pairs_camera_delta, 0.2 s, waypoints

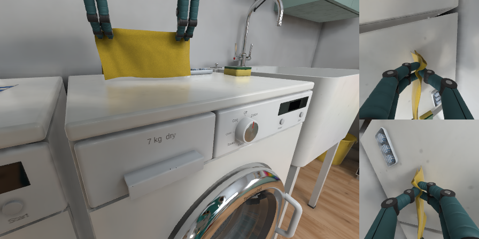R 7 -223 423, -11 68 72, 21 73 -65, 0, tips 0 -7 146, 12 5 147, -12 6 147. L -177 -210 385, -11 68 73, -21 -73 65, 0, tips 0 7 146, 12 -6 147, -12 -6 147. Camera 65, 0 -93 -35

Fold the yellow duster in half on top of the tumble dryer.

R: position x=+10 y=+64 z=-29 rotation rx=+3.5 ry=-0.4 rz=+1.0 thumb thumb_x=+0 thumb_y=+10 thumb_z=-5 index index_x=+0 index_y=-6 index_z=-3 middle middle_x=+0 middle_y=-7 middle_z=-3 | L: position x=+10 y=+68 z=-38 rotation rx=+3.2 ry=-0.3 rz=+0.5 thumb thumb_x=+0 thumb_y=-9 thumb_z=-4 index index_x=+0 index_y=+7 index_z=-3 middle middle_x=+0 middle_y=+7 middle_z=-3
